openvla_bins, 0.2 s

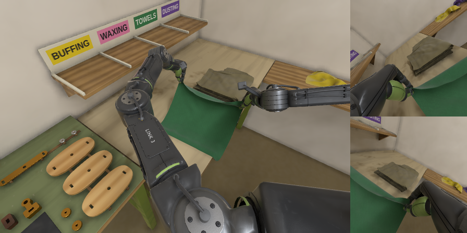R 286 -48 739, -23 46 86, 40 -76 51, 0, tips 15 39 126, 17 51 125, 6 45 63, -10 43 56, -22 42 51. L 32 -183 862, 12 61 78, -58 69 -44, 0, tips 14 -38 125, 17 -49 125, 6 -45 63, -10 -43 56, -22 -42 51. Base. Camera 664, 0 -68 -73

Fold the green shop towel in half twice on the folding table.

130 127 132 127 128 128 0 128 128 128 128 128 128 128 128 128 128 128 128 128 128 128 130 127 132 127 128 128 0 128 128 128 128 128 128 128 128 128 128 128 128 128 128 128 156 117 128
